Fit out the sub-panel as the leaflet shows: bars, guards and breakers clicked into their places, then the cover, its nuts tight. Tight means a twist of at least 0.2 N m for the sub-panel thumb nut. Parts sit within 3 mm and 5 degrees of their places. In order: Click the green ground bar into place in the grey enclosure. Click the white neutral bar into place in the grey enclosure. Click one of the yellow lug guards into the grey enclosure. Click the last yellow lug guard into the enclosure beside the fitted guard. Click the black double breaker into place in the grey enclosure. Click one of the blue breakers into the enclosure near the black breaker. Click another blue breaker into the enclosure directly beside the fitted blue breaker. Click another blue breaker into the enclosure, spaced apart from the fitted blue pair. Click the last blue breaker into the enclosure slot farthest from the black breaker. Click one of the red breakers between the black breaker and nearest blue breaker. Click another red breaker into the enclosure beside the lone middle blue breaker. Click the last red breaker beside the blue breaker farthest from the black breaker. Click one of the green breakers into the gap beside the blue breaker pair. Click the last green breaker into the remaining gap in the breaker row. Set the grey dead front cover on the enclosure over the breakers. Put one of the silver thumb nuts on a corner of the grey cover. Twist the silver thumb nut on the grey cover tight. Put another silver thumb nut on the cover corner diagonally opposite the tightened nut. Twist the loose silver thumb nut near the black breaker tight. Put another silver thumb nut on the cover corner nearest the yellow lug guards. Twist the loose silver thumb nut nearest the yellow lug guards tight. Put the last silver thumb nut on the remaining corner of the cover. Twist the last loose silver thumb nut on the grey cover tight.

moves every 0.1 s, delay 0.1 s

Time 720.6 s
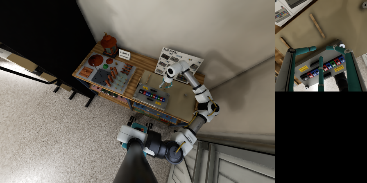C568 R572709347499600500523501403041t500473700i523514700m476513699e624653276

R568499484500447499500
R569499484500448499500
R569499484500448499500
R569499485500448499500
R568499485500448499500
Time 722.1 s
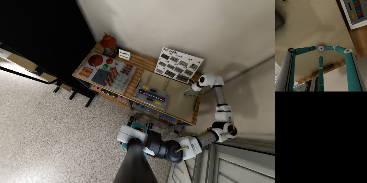C568 R634727334500600499599500512041t500473700i523514700m476513699e639657245

hold
hold
hold
hold
R499502500500499500500
R499506500
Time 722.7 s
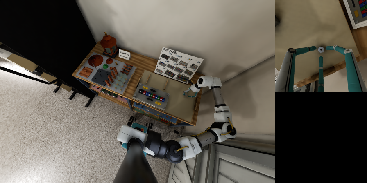C568 R634729334500600500599500512041t500473700i523514700m476513699e639658245

R499510499
R498512499
R498510499
R499508499
R499505500
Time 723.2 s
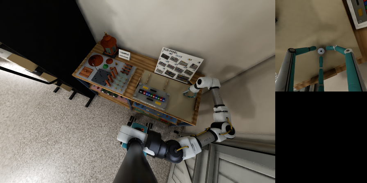C568 R634734334500600499599500513041t500473700i523514700m476513699e639660245

R499503500
hold
hold
hold
Rt500503500i497498500m503499500
Rt500509500i492496500m507496500
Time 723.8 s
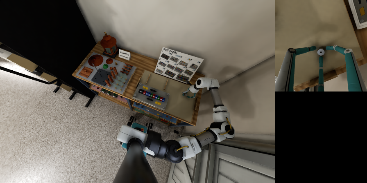C568 R634735334500600500599500513041t500473700i523513700m476513699e639660245

Rt500512500i489494500m510494500
Rt500502500i498499500m502499500
Rt500505498i493496497m507496497
Rt500511496i486491494m514492494
Rt500517494i479488491m521488492
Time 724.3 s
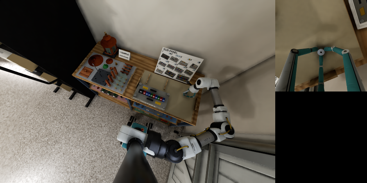C568 R634735334500600500599500513023t500482699i515509699m484509699e639660245

hold
Ri481489493
hold
Rt500514496
Ri480489492m518488493
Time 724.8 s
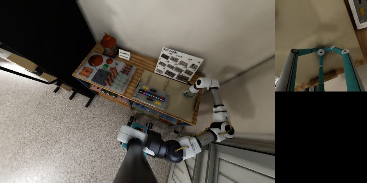C568 R634735334500600500599500513021t500484698i515508699m486509698e639660245

hold
hold
hold
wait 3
R499490499
R499482499
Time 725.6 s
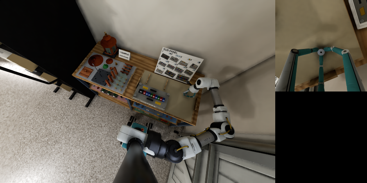C568 R634735334500600500599500513021t500483698i514508699m485509698e639660245

R499469499i479490492e501487500
R498459499
R496447498
R492441496500497500500
R477444488500484500500
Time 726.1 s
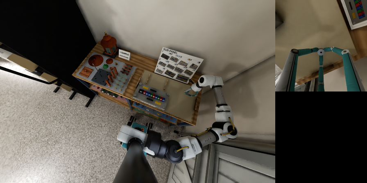C568 R634724334500600500599500513021t500484698i514509699m485509699e639656245

R461454479500470500500
R447468471500456499500
R440480466500447499500
R436489464499443500500
R435494463499441500500
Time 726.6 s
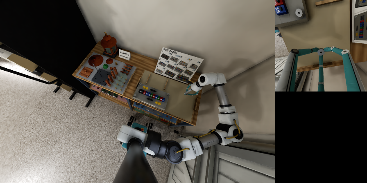C568 R617707325501600501581499558021t500484698i514509699m485509699e641651240

R434497463499440501500e502501492
R434498463499440501500e501500496
R434499463499440501500
R434500463499440501500
R435503464499440501500
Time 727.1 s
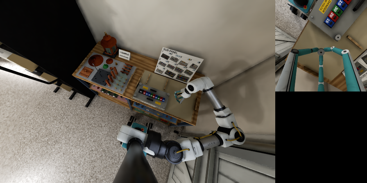C568 R594706312501600501520499598021t500484698i514509699m485509699e641650239

R438506465499443501500
R445511469499454501500e496505514
R455516475499467500500
R470519483500481500500
R484520490
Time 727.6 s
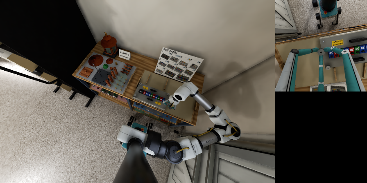C568 R570711298500600500449500586021t500484698i514509699m485509699e639653247

R493515495
R497508498499499501500t500513496i480489492m520489492
hold
hold
hold
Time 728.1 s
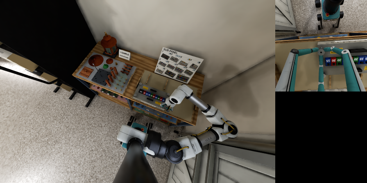C568 R567715297499600500444500583021t500484698i514509699m485509699e639655247

hold
R498502499501498499500
R497505498501496499500
R497507498501496499500
R497507498
R498506499
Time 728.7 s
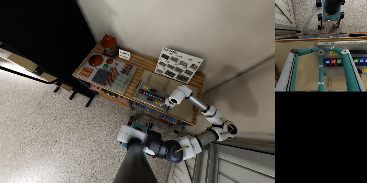C568 R567717297500600500442500581021t500484698i514509699m485509699e639656247

R498506499
R499505499
R499505499
hold
hold
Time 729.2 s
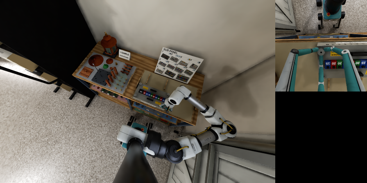C568 R567720297500600501441499581021t500484698i514509699m485509699e639657247

hold
R498500499500523500500
R498500499500546500500
R498499499500564500500
R499499499500572500500e501500497
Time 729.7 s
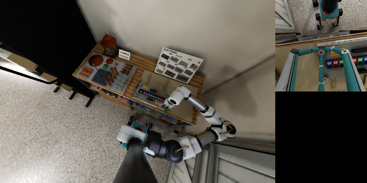C568 R567720297500600501466500594021t500484698i514508699m485510699e639658247

R499499499500575500500
R499499499500575500500t500512496m519486492
R499499499500575500500
R499499499500576500500e501500496
R499499499500576500500
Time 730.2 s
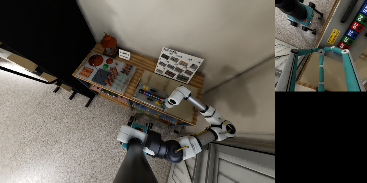C568 R567720296500600500562500578020t500484698i515508699m486510698e639658247

R498499499500576500500i478491491m517487492
R498500499500576500500
R499499499500576500500e501500496
R499499499500576500500
R499499499500576500500
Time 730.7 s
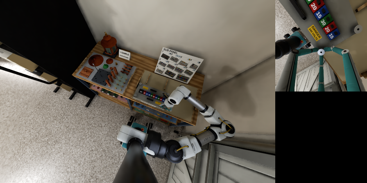C568 R567720297500600499599500486020t500483698i515508699m486509698e639658247

R498499499500576500500
R498499499500576500500
R498499499500576500500e502500495
R498499499500575500500
R498499499500575500500
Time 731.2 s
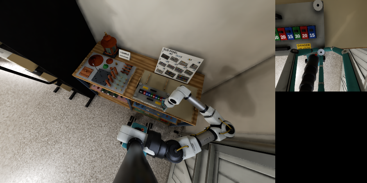C568 R567720296499600500537500407020t500483698i514508699m486509698e639659247

R498499499500576500500
R498499499500576500500i478492491m517487493
R498499499500576500500e501499496
R498499500500576500500
R498499500500576500500
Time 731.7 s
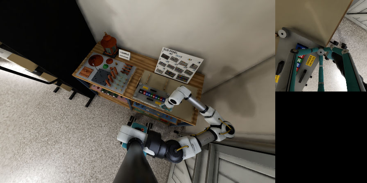C568 R567720296499600500439500421020t500483698i513508698m485508699e639659246

R498499500500576500500
R499499500500576500500
R499499500500576500500e501500496
R499499500500572500500i480491492
R499499500500553500500
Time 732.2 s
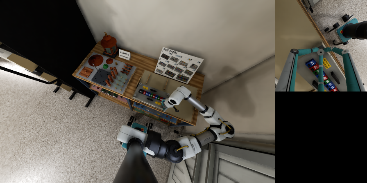C568 R567720297500600501401500513021t500483698i513509698m485508699e639659247

hold
hold
hold
Ri480490492m519488492
hold
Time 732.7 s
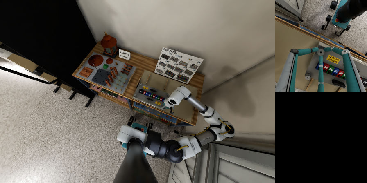C568 R567720297500600501412500547021t500483698i513509698m485508699e639660247

Rt500510497i485492494m514491494
R499499499500499500500t500503499i495498498m505497498
R499499499500494500500t500499500i500501500m499500500
R499499499500474500500t500499500i501501500m499500500
R499499499500453500500t500498500i501501500m498500500
R499499500500437500500t500498500i501501500m498501500
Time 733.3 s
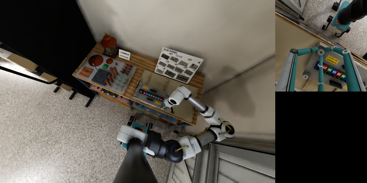C568 R567720297500600501406499533025t500481699i515510699m483509699e639660246

R498499500500429500500t500495500i504502500m496503500e501497497
R498499500500426500500i505502500
R498499499500425499500t500496501
R498499499500424500500i503501501m499501501
R499499499500424500500
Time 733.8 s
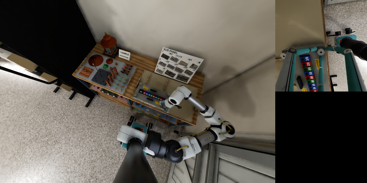C568 R567720296499600500426499433036t500475699i521513699m478512699e639659247

R499499500500424500500e501497497
R499499500501425500500
R498499500501425500500
R498499499500424500500
R498499499500424500500
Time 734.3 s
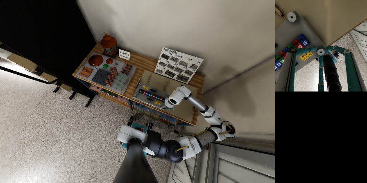C568 R567720297499600500510500400038t500475700i522513700m478512700e639659247

R498499499500424500500
R499499499500425500500e501497497
R499499499500425500500
R499499500500424500500
R498499500500424500500
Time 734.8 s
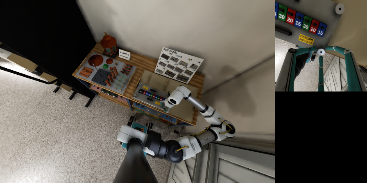C568 R567720296500600499595500468038t500475700i522513700m478512700e639658247

R498499500500424500500
R498499499500424500500e502497495
R499499499500425500500
R499499499500425500500
R499499500500425500500
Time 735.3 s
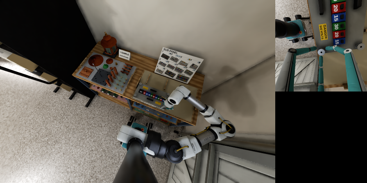C568 R567720296501600500582500557038t500475700i522513700m478512700e639658248

R499499500500424500500
R499499500500424500500e502497495
R499499499500424500500
R499499499500424500500
R498499499500428500500
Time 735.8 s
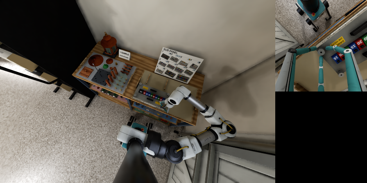C568 R567720296500600500481500598038t500475700i522513700m478512700e639657247

R498499499500447500500
hold
hold
hold
hold
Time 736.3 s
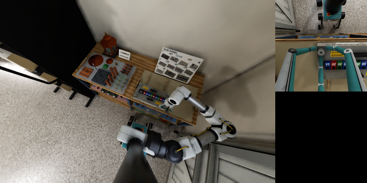C568 R567720296500600500440500580038t500475700i522513700m478512700e639657247

hold
R499499500t500503500i497498500m503498500
R499499500500501500500t500508500i493495500m508496500
R499499500500502500500t500501499i498499499m503499499
R499499500500504500500t500506498i492495497m508496497
R499499500500506500500t500511497i486492495m515491495
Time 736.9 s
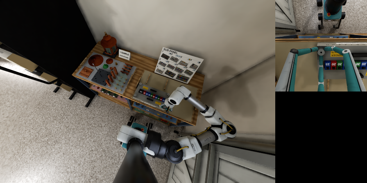C568 R567720297500600500440500580027t500479699i517510699m483510699e639657247

R499499500500511500500t500518495i479488493m521488492
R498499499500528500500
R498499499500548500500m520489492e501498496
R498499499500563499500i480490492m519488492
R498499500500571499500m519487492
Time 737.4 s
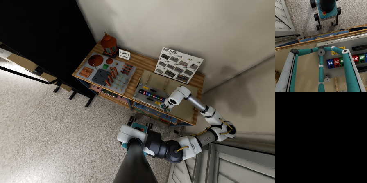C568 R567720297500600500472500596021t500483698i515508699m486509699e639657247

R498499500500573500500
R498499500500574500500
R499499500501575500500e501500496
R498499500500575500500
R499499500500575500500
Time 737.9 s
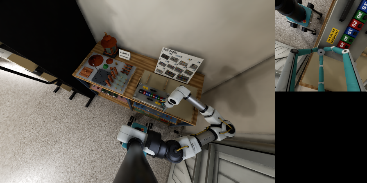C568 R567721297500600500566500575021t500483698i515508698m486509699e639658248

R499499500500575500500
R499499500500575500500
R498499500500575499500i479492492e502500496
R499499500500575500500
R499499500500575500500
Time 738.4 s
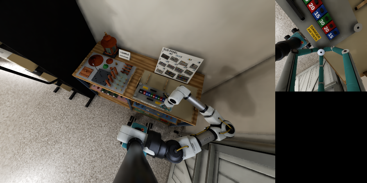C568 R567721297500600499598500482021t500483698i515508698m486509699e639658248

R499499500500575500500
R499499500500575499500
R499499500500575499500e502499496
R499499499500575499500
R499499499500575500500
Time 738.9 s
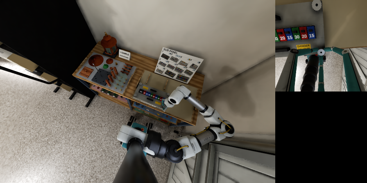C568 R567721297500600499535499406021t500483698i514509698m486509699e639659247

R499499499500575500500
R499499499500575500500
R499499499500575500500e501500495
R499499499500575500500
R498499499500575500500
